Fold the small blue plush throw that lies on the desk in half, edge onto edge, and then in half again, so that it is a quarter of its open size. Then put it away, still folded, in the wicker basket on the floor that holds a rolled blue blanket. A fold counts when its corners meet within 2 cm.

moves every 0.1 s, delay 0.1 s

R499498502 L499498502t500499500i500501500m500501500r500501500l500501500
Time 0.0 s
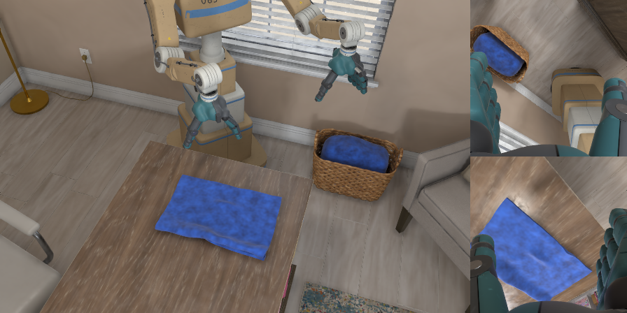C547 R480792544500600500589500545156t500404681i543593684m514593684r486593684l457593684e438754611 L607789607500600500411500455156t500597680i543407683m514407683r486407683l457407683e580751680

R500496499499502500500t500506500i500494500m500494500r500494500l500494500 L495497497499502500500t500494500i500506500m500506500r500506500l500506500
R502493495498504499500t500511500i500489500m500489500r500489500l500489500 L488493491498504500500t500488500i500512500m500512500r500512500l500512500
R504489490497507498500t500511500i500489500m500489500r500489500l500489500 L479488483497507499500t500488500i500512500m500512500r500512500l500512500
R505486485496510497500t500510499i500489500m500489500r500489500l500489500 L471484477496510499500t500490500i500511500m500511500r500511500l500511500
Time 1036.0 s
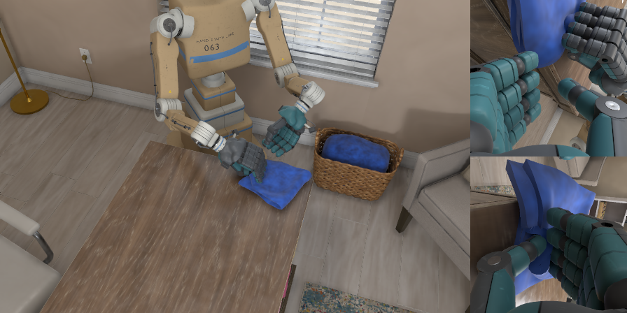C547 R525833535579558480555419483000t500484681i543508684m514508684r486508684l457508684e430820613 L539828569436557448455418464026t500527680i543476683m514476683r486476683l457476683e562822677

R497500493500499500500
R496500493
R496500493500499500500
R497500493
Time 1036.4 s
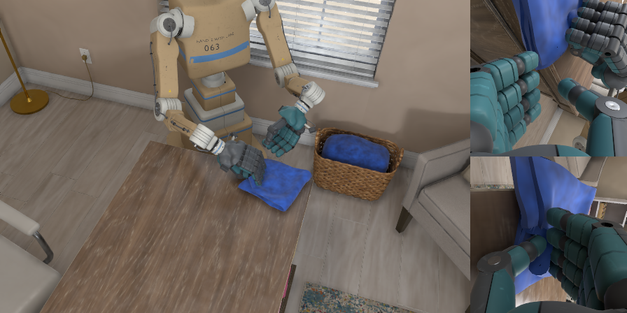C547 R524833531579558482556419484000t500484681i543508684m514508684r486508684l457508684e430817611 L539828569436557448455418464026t500527680i543476683m514476683r486476683l457476683e562822677

R497500492
R496500492499499500500
R496500493
R497500493
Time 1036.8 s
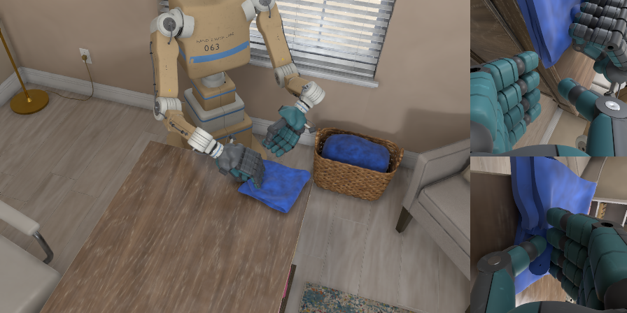C547 R523833528580558483556418485000t500484681i543508684m514508684r486508684l457508684e430815609 L539828569437557448455418464026t500527680i543476683m514476683r486476683l457476683e562822677

R498500492500500501500
R499500492500499501500
R499500492
R498500492500500500500
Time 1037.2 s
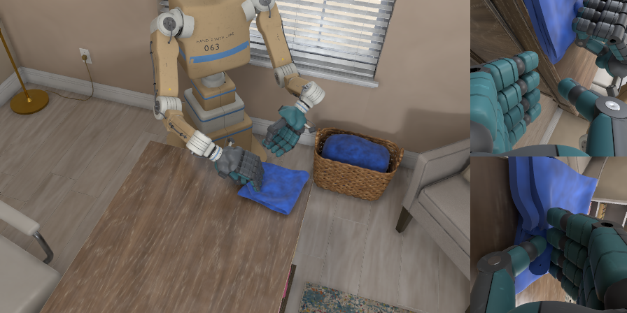C547 R522834524580558484557419486000t500484681i543508684m514508684r486508684l457508684e432811606 L539828569437557448455418464026t500527680i543476683m514476683r486476683l457476683e562822677

R498500492500500500500
R498500492500499500500
R498499492
R498500493
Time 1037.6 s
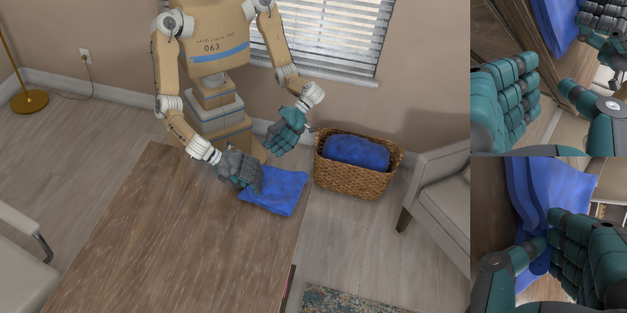C547 R522833520580558486557419486000t500484681i543508684m514508684r486508684l457508684e433807603 L539828569437557448455418464026t500527680i543476683m514476683r486476683l457476683e562822677

R499499493499500500500
R499499496
hold
hold
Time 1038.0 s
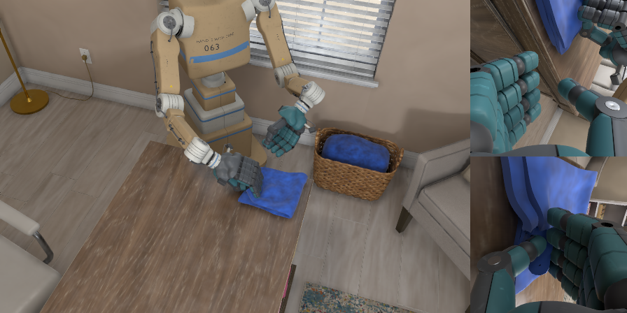C547 R521833517580558486557419487000t500484681i543508684m514508684r486508684l457508684e434805602 L539828569436557448455418464026t500527680i543476683m514476683r486476683l457476683e562822677

hold
R499498501500500499500
R499495501
R499494501500500498500
R499493501499500498500
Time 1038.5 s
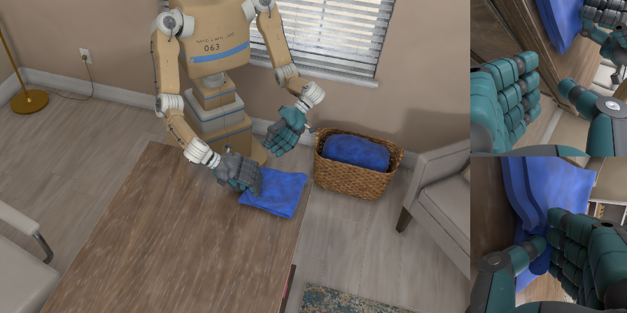C547 R521833517581557486556418487000t500484681i543508684m514508684r486508684l457508684e434805602 L539828568436557448455418464026t500527680i543476683m514476683r486476683l457476683e562822677

R498495500499501498500
R497496498500502499500
R496498497500503499500
R497497497499503499500
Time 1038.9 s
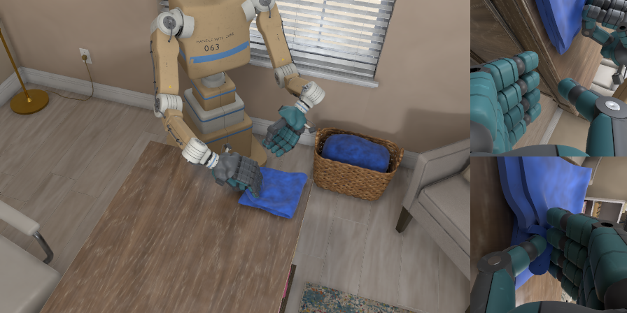C547 R520832516582555484554417486000t500484681i543508684m514508684r486508684l457508684e432805602 L539828569436557448455418464026t500527680i543476683m514476683r486476683l457476683e562822677

R496498498500503500500
R496498497500503500500
R496498497500503500500
R497498497500503499500
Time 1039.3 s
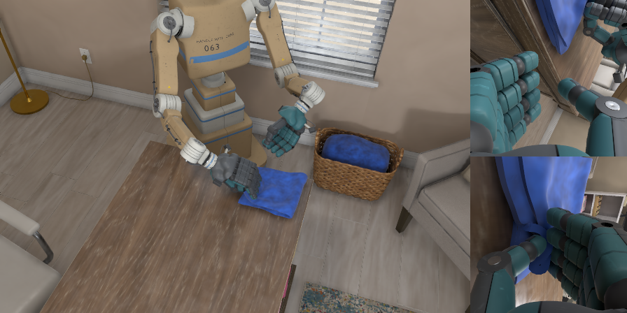C547 R518832514581555480552416484000t500484681i543508684m514508684r486508684l457508684e431806602 L539828569436557448455418464026t500527680i543476683m514476683r486476683l457476683e562822677

R497497497499503499500
R497498497499503500500
R498498499500502500500
hold
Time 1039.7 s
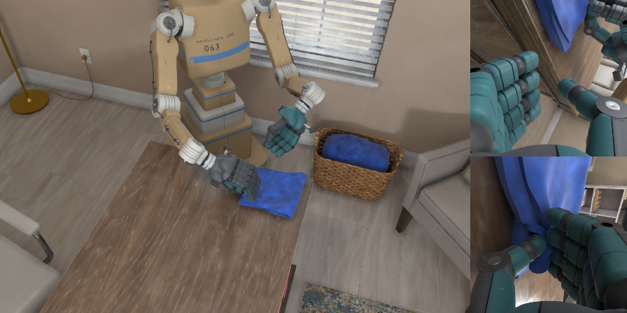C547 R517832511581554477551416482000t500484681i543508684m514508684r486508684l457508684e430806603 L539828569436557448455418464026t500527680i543476683m514476683r486476683l457476683e562822677

hold
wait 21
R502497504500499500500
R504497507
R505497508500498500500
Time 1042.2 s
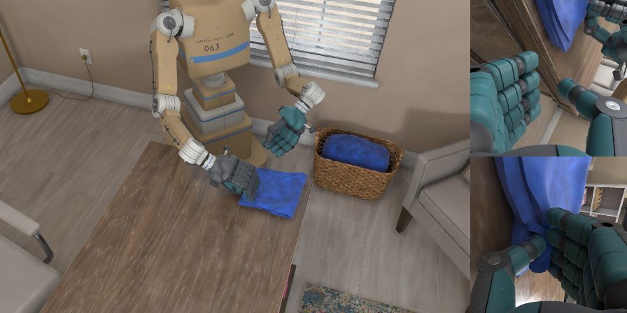C547 R517831512581554478551416482000t500484681i543508684m514508684r486508684l457508684e431806603 L539828569436557448455418464026t500527680i543476683m514476683r486476683l457476683e562822677

R505498508
R505497508499498500500
R505498508
R504498507500498500500
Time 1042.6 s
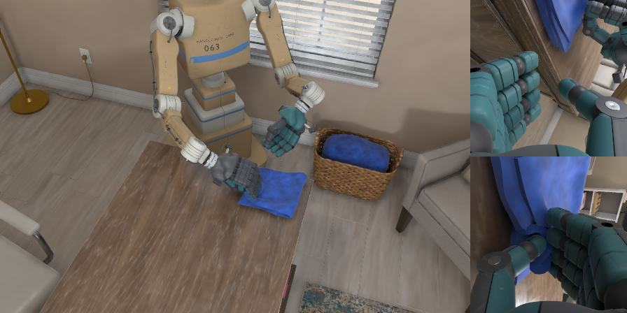C547 R520831515582554479552416484000t500484681i543508684m514508684r486508684l457508684e431807603 L539828569436557448455418464026t500527680i543476683m514476683r486476683l457476683e562822677

R504498507
R505497508500498500500
R505498508500498500500
hold
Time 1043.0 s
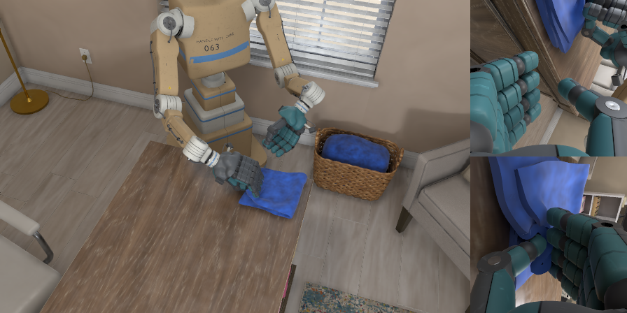C547 R522831517582554482552416486000t500484681i543508684m514508684r486508684l457508684e432808604 L539828569436557448455418464026t500527680i543476683m514476683r486476683l457476683e562822677

R501498503
hold
hold
R502498502501500503500t500521489i500493496m500493496r500493496l500493496 L501499500500499499500t500506500i500494500m500494500r500494500l500494500
R503498501501500505500t500503496i500509499m500509499r500508499l500509499 L501500498501498499500t500512500i500488500m500488500r500488500l500488500
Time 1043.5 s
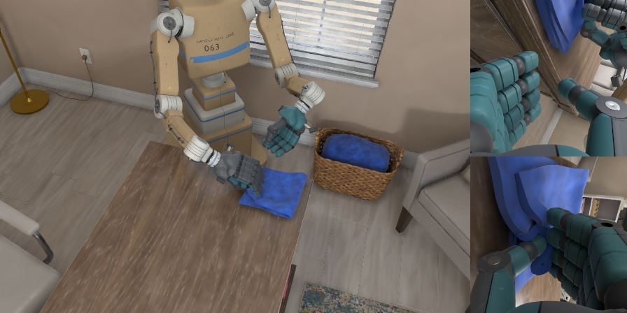C547 R522832518581556483554417485000t500484681i543508684m514508684r486508684l457508684e433807603 L539828568437558448455418463027t500528680i543475683m514475683r486475683l457475683e562822677

R503497501501500504500t500481500i500522500m500522500r500522500l500522500 L501500497501498499500t500517500i500484500m500484500r500484500l500484500
R501497501502500501500t500474500i500528500m500528500r500528500l500528500 L501501497501498499500t500519500i500482500m500482500r500482500l500482500
R501496501502500500500t500471501m500524500r500525500 L501500497501498499500t500520500i500481500m500481500r500481500l500481500
R501495500t500478500i500514500m500514500r500514500l500514500 L501500498501497499500t500521500i500481500m500481500r500481500l500481500
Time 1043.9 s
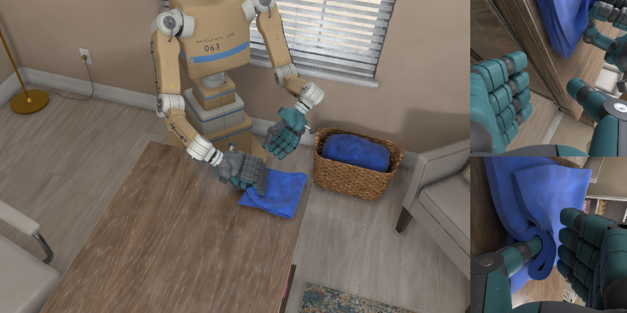C547 R523831517580558484556419484039t500469680i543533684m514533684r486533684l457533684e435805602 L539829566440560447455420460064t500545680i543455684m514455684r486455684l457455684e561822676

R501497501501500500500t500482500 L501500498t500522500i500481500m500481500r500481500l500481500
R501499501502500500500t500485500 L501501498500498499500
R500500501t500487500 L502500497501497499500i500492500m500492500r500492500l500492500
R500500501502501500500t500488500 L502500497501497499500
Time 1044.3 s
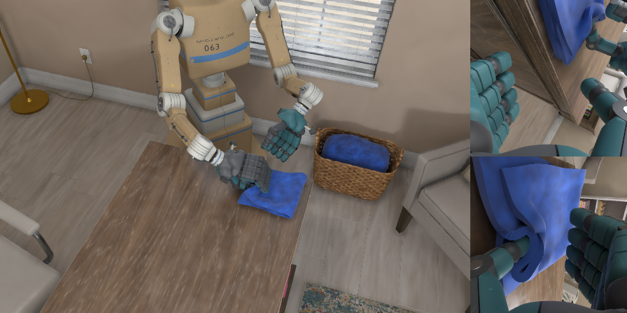C547 R524829517580558485556419482055t500458679i543539684m514539684r486539684l457539684e437802601 L540830565442561446456421458101t500564681i543437684m514437684r486437684l457437684e560821675

R500501501502501500500t500489501 L502500497501498499500
R500501501502500500500 L501501497501498499500
R500500502502500500500 L501501497500498499500
R500500502502500500500 L501500498500497499500
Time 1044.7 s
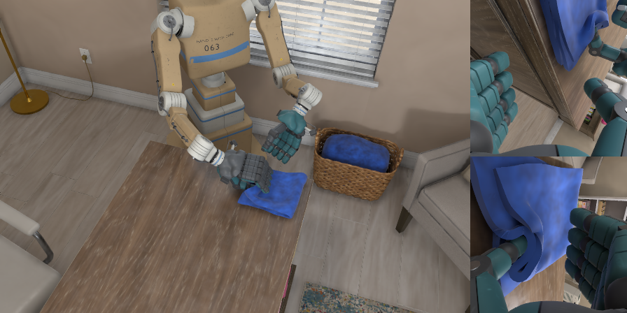C547 R525828516580558487555419480058t500455680i543539684m514539684r486539684l457539684e438801600 L540831563445563445456422455104t500567680i543436684m514436684r486436684l457436684e559821674

R501500502502500500500t500493501 L501500498501497499500
R501500502502500500500 L501500498501498499500
R502500502502500500500t500495501 L502500497501498499500
R502499502502500500500t500496501 L502500497501498499500
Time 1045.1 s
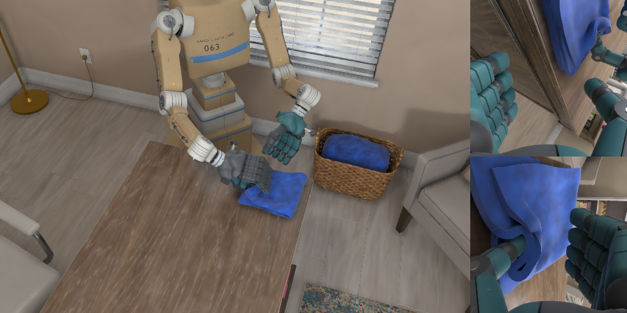C547 R525828516580558489555420478060t500454680i543539684m514539684r486539684l457539684e439798599 L541832561448565444456424453105t500567680i543436684m514436684r486436684l457436684e558820673

R502499502502500500500t500497501 L501500497501498499500
R502499501502500499500t500498501 L501500498500497499500
Rt500499501 L501500498500497499500
R501499502501501499500t500500501 L502501498501498499500
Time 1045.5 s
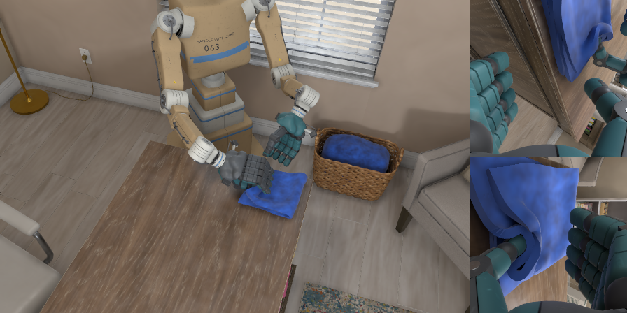C547 R526828515581559490555420476060t500453681i543539684m514539684r486539684l457539684e440796598 L541833559451566443457425450105t500567680i543436684m514436684r486436684l457436684e557820673

R501500502502500500500t500501501 L502500497501498499500
Rt500501501 L501500498501498499500
Rt500501501
R500499504500501499500t500501500 L500499501500499500500
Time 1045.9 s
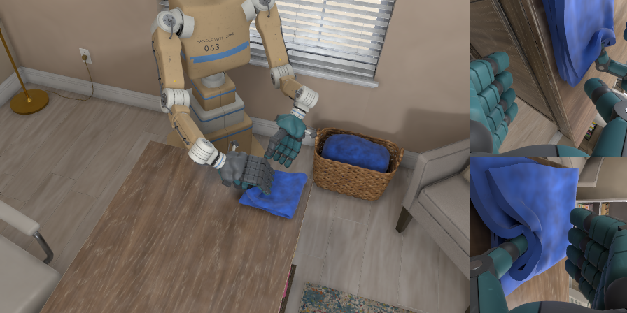C547 R526828515580559492555421474057t500456681i543539684m514539684r486539684l457539684e441794598 L542834558453567443457426448105t500567680i543436684m514436684r486436684l457436684e556819672

Rt500501500
R500499503
hold
L498499499
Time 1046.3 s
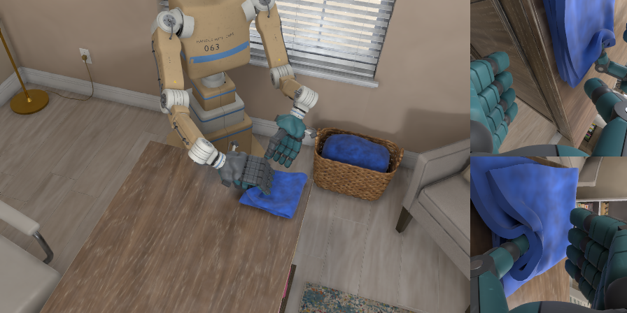C547 R526828515581558491555421474056t500457681i543539684m514539684r486539684l457539684e441795598 L542834558454567442458426448105t500567680i543436684m514436684r486436684l457436684e556820672

Rt500500499 L495500495500499499500
L494501493501498499500
Rt500500499 L494501493
L494500493501499499500
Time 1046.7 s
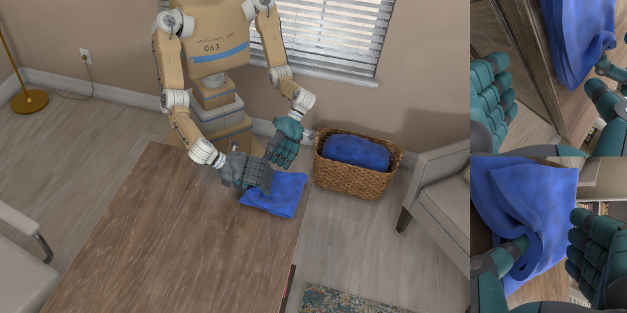C547 R526828515581558491555421473055t500458680i543539684m514539684r486539684l457539684e441795598 L540835554455568442458427446105t500567680i543436684m514436684r486436684l457436684e554818670

L494501493501498499500
L493501493
L494501493500498499500
L494500493501498499500
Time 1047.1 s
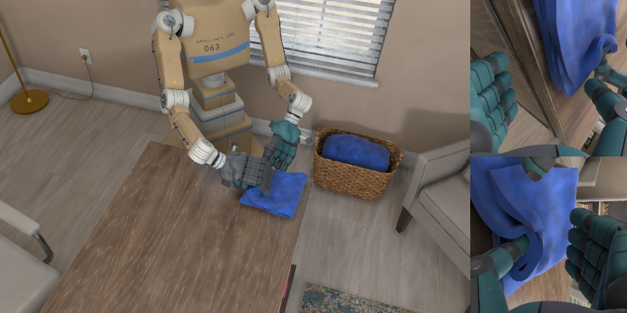C547 R526828515581558491555420473055t500458680i543539684m514539684r486539684l457539684e441795598 L537837550457570442458428444105t500567680i543436684m514436684r486436684l457436684e551816667

L494501494
L494501494500498499500
L494501494500498499500
Rt500499501 L496499496
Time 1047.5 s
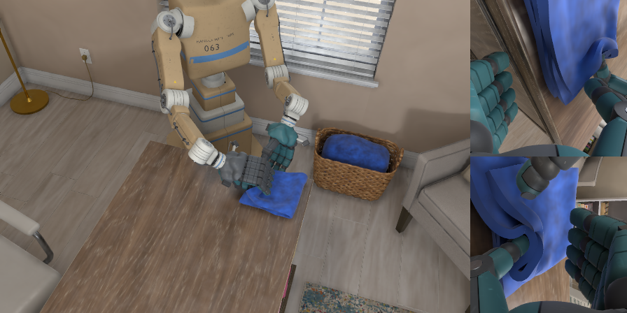C547 R526828515581558491555420473055t500458680i543539684m514539684r486539684l457539684e441795598 L534838547459571442459429442105t500567680i543436684m514436684r486436684l457436684e549814665

hold
L500498502
hold
hold
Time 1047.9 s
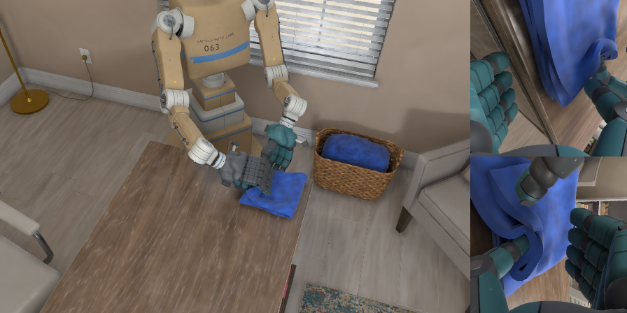C547 R526828515581558491555420474056t500458681i543539684m514539684r486539684l457539684e441795598 L534838546460571442459429442105t500567680i543436684m514436684r486436684l457436684e548814664

hold
Rt500499500 L500502501
L500506500
L500507500
L500507501
